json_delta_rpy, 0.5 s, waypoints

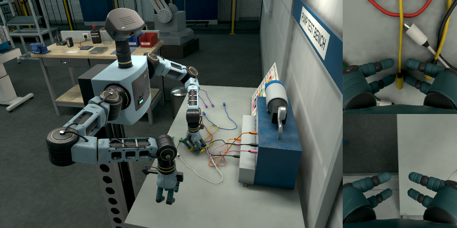R 345 -401 184, 0 0 -100, 1 100 0, 29, tips 19 -22 109, 19 23 109, -19 23 109, -19 -23 109. L 328 129 -8, 0 1 -100, 90 -44 0, 20, tips 19 18 108, 19 -18 108, -19 -18 108, -19 18 108. Base. Camera 571 -1037 917, -26 83 -50, 96 26 -6

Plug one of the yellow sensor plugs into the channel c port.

{"right": {"position": {"x": 0.0, "y": -0.1, "z": -0.1}, "thumb": {"thumb_x": 0.0, "thumb_y": 0.2, "thumb_z": -0.8}, "index": {"index_x": 0.0, "index_y": 0.2, "index_z": 0.1}, "middle": {"middle_x": 0.0, "middle_y": 0.2, "middle_z": 0.2}, "ring": {"ring_x": 0.0, "ring_y": 0.1, "ring_z": 0.1}}, "left": {"position": {"x": 0.2, "y": 0.1, "z": -1.1}, "rotation": {"roll": 0.0, "pitch": -0.1, "yaw": 0.0}, "grip": 0.10, "thumb": {"thumb_x": 0.0, "thumb_y": -5.2, "thumb_z": 1.3}, "index": {"index_x": 0.0, "index_y": 4.7, "index_z": 1.3}, "middle": {"middle_x": 0.0, "middle_y": 3.5, "middle_z": 1.1}, "ring": {"ring_x": 0.0, "ring_y": -3.4, "ring_z": 1.1}}, "base": {"forward": 0.1, "left": 0.1, "turn_left": 0.0}}
